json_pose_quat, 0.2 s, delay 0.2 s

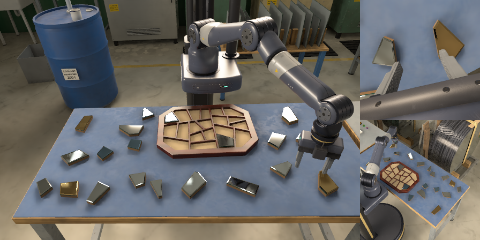R 664 296 68, 0 0 -100, 38 92 0, 69. Base. Camera 1214 -96 722, -78 -2 -63, 1 100 -5
{"arm": {"position": [0.664, 0.296, 0.068], "rotation": [0.002, -0.194, -0.981, 0.002], "gripper": 0.069}, "base": [0.000, 0.000, 0.000]}

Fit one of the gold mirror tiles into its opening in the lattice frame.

{"arm": {"position": [0.664, 0.295, 0.068], "rotation": [0.002, -0.194, -0.981, 0.001]}, "base": [0.021, 0.074, -0.035]}
